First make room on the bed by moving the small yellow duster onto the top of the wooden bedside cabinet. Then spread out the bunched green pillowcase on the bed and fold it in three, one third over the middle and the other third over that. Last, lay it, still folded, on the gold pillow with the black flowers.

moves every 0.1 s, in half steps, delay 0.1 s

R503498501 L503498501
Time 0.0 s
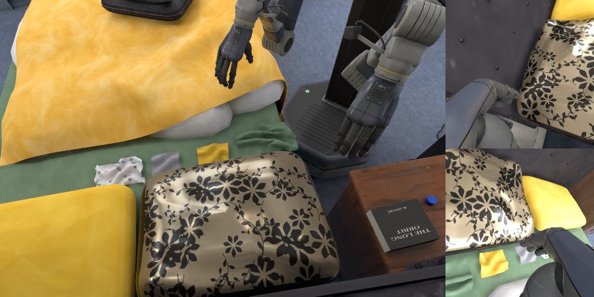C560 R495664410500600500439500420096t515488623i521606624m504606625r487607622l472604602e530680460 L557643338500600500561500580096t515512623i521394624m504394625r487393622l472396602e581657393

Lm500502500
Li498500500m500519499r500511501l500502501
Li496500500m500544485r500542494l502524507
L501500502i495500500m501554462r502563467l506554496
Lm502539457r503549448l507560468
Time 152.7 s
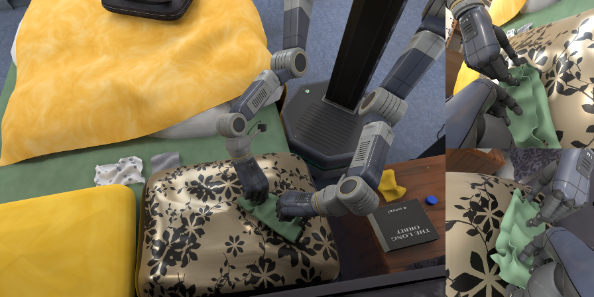C560 R499709327482595475564492423022t515524624i515577625m506544574r490540566l479539559e535669419 L524705307482595475587504451033t515489625i515426625m507456574r490460566l479461559e591669370

R508452512t500497500i500498500 L508456512t500495500
R508452512r500501500 L507450514t499493500
R508462510 L506460511
R505474507 L505474507t500496499
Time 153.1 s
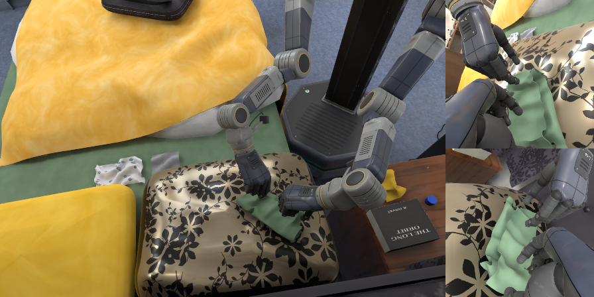C560 R500699329481595475563492423024t515520624i515575625m506544574r490540566l479539559e537669418 L525696310481595475587504451028t515484625i515426625m507456574r490460566l479461559e590669370

R501486504 L503486503
Lt500499500
hold
L501500504
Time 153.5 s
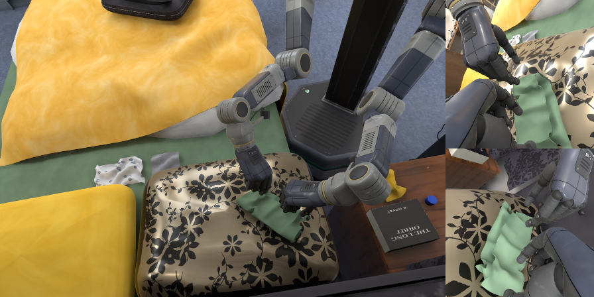C560 R501697329481595475564492423025t515519624i515575625m506544574r490540566l479539559e537668418 L526694310481595476587504451025t515481624i515426625m507456574r490460566l479461559e590669370

hold
R501498504t500497500i500502500 L501498504t500503500i500497500
R506488511t500492500i500507500 L506488506t500508500i500492500
R511476519t500497500i500502500 L515476514t500502500i500498500
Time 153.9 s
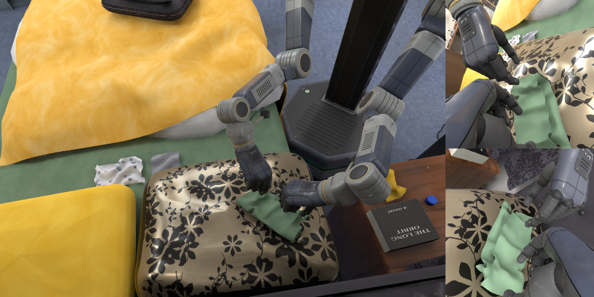C560 R501696330481595475564492423030t515516624i515578626m506544574r490540566l479539559e537669418 L526693311481595476587504451030t515484625i515422625m507456574r490460566l479461559e590669371

R514458535500502500500t500491500i500508500 L530458525500498500500t500508500i500492500
R517444553499506498500t500498500i500502500 L543446538500496500500t500502500i500498500
R509448575498514494500t500491500i500509500e531526510 L558452550504488501500t500509500i500491500
R500460589499522492500t500498500i500502500 L567464557507482502500t500502500i500498500
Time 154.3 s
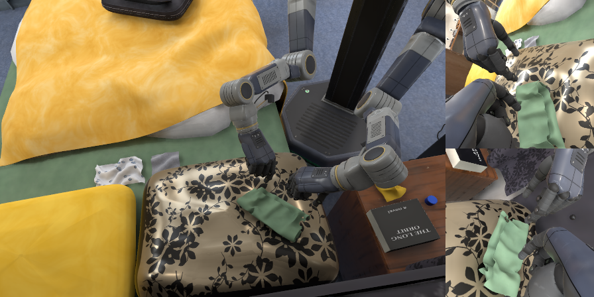C560 R504686341481595475559490420039t515509624i515584626m506544574r490540566l479539559e543674420 L535683318482595475589505455039t515490625i515416625m507456574r490460566l479461559e590675375

R493474600501528491500t500492500i500508500 L575474563509476501500t500509500i500492500
R488482606500530489500t500497500i500502500 L576482566510474503500t500503500i500497500e509546544
R485484607500532487500t500493500i500507500 L576486566510472503500t500507500i500493500
R485484603500532489500 L574486561511472500500e539544520
